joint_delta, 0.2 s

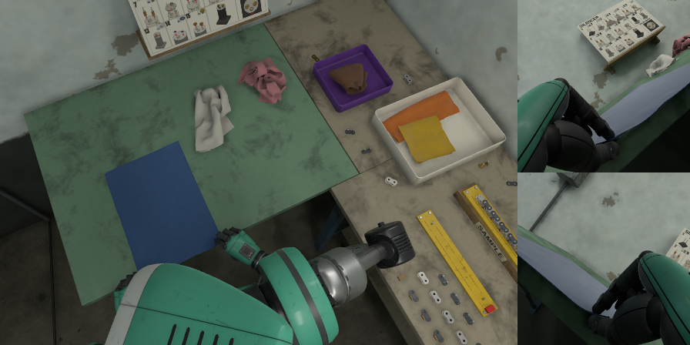R joints 8 66 -79 119 -99 -53 134, 299 -116 832, 66 38 -64, 56 32 77, 0, tips 15 34 125, 17 50 125, 6 43 74, -10 40 66, -22 39 60. L joints 1 66 -72 119 -102 -51 136, 298 122 832, 67 -38 -64, -56 31 -77, 0, tips 15 -35 125, 17 -52 126, 7 -44 74, -10 -40 66, -21 -39 59. Torso joints 312. Base. Camera -13 -105 2042, 35 -17 -92, -44 -90 0

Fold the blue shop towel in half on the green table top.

R503502502501503503501500t500511497i501493497m500500498r500500498l501500498 L502499502501503503499500t500489497i500507498m500500499r500500498l500500499 B500500500
